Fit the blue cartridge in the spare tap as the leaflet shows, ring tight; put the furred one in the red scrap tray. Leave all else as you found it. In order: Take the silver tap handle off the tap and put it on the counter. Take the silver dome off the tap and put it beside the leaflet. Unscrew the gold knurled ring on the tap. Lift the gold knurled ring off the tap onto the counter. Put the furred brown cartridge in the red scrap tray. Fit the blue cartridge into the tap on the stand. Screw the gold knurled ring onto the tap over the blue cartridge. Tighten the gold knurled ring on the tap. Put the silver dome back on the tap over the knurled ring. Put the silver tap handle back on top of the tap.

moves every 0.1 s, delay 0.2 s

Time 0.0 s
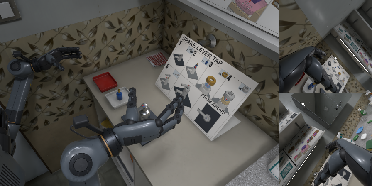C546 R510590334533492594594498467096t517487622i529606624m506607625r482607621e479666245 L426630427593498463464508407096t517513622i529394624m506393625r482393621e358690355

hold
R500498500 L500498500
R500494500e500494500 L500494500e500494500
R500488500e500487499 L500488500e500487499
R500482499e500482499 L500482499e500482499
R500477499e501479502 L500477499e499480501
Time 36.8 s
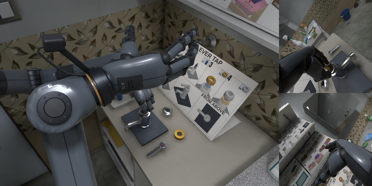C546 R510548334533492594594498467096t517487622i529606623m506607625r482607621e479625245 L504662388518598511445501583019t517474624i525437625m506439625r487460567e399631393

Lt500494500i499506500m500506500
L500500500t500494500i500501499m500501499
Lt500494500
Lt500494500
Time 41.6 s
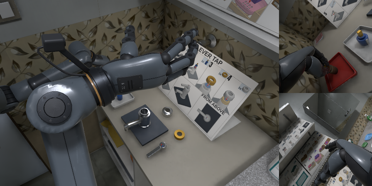C546 R510548334533492594594498467096t517487622i529606623m506607625r482607621e479625245 L452677459490598517415501447002t517463623i524443625m506446624r486457556e371641379

Lt500502500i500498500m500498500
L500500500t500502500i500498500m500497500
L500496500t500505500i501494500m500492500r500501502
L500489499500501500500t500511500i501489500m500487500r500501505
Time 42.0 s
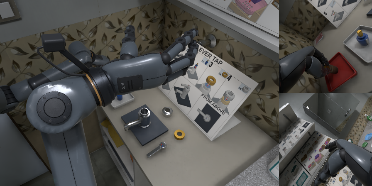C546 R510548334533492594594498467096t517487622i529606623m506607625r482607621e479625245 L452677459490598517415501447007t517466624i525441625m506443624r486457556e371641379

L502481497499505501500t500515500i501485500m500484500r500501505
L504475494498511501500t500516500i502484500m500483500r500501505
L510477488496519501500i501490500m500489500r500501505
L515483481495525501500t500506500r500501504
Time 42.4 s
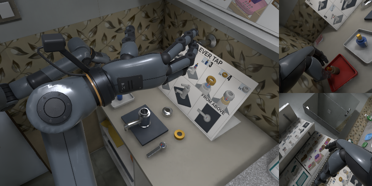C546 R510548334533492594594498467096t517487622i529606623m506607625r482607621e479625245 L453670457491598517411499454038t517480624i526425625m506425624r487458562e370639382

L518488478495528501500r500501503e506490513
L519493477494529500500
L519497477494529500500
L518501477495529500500
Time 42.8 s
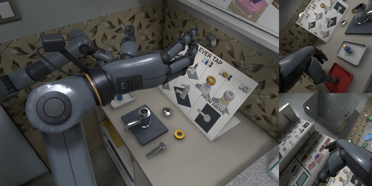C546 R510548334533492594594498467096t517487622i529606623m506607625r482607621e478625245 L461664448496599512400496494049t517486624i527421625m506420624r487460566e372634389

L518505477495528500500
L519508477495528500500
L519510478495529500500
L518511478495527500500
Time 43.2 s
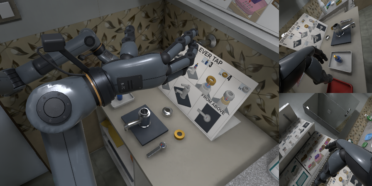C546 R510548334533492594594498467096t517487622i529606623m506607625r482607621e478625245 L469666438499600506407497537049t517486624i527421625m506420624r487460566e379631394

L515509482496522500500
L510506487497516499500
L505503493498508499500
hold
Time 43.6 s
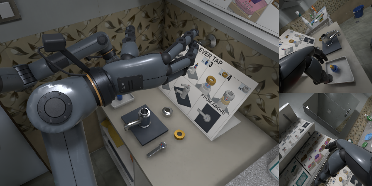C546 R510548334533492594594498467096t517487622i529606623m506607625r482607621e479625245 L476670430501600500425501567049t517486624i527421625m506420624r487460566e389629396

L500500500500500500500
hold
hold
L498512499t500497500i500503500m500502500
L497524497t500494500i500505500m500505500
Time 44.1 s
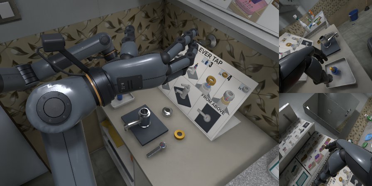C546 R510548334533492594594498467096t517487622i529606623m506607625r482607621e478625245 L476671429501600499427501568049t517486624i527421625m506420624r487460566e390628396

L496528496
L496526497t500495500i500505500m500505500
L497516498t500496500i500505500m500505500
Lt500496500i500505500m500505500
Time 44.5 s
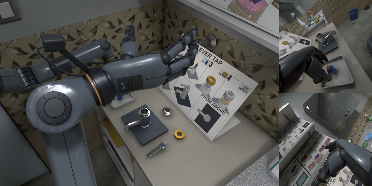C546 R510548334533492594594498467096t517487622i529606623m506607625r482607621e479625245 L475681428501600499427501568040t517481624i526425625m506425624r487460566e390631394

Lt500496500i500505500m500505500
L500500500t500496500i500505500m500505500
Lt500495500i500505500m500505500
Lt500495500i500505500m500505500
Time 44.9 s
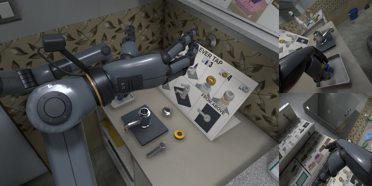C546 R510548334533492594594498467096t517487622i529606623m506607625r482607621e479625245 L475683428501600499427501568028t517477624i525432625m506431624r487460566e389632393

Lt500500499i500500499m500502500
Lt501494498i500503499m500502499
Lt501487497i500505499m500504498r500500497
Lt502483496i499508498m500506497
